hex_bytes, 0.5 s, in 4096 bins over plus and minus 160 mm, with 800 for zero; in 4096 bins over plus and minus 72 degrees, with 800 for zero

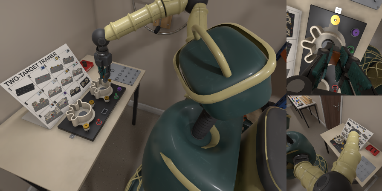R -175 570 721, 0 100 1, 95 0 -31, 17. Base. Camera 737, 7 70 71, 100 -9 0

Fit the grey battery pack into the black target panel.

320A23876800800800FFB800800800
